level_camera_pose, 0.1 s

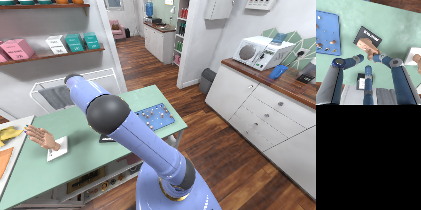R -353 510 381, -1 100 0, -100 -1 -9, 26, tips 0 -21 146, 18 11 147, -18 10 147. Base. Camera 731, 0 72 69, 100 0 0
R412628345499600500400499491026t500500500i500500500m500500500 B500500500

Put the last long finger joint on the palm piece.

R422625347499600500401499489030t500497500i503501500m498502500
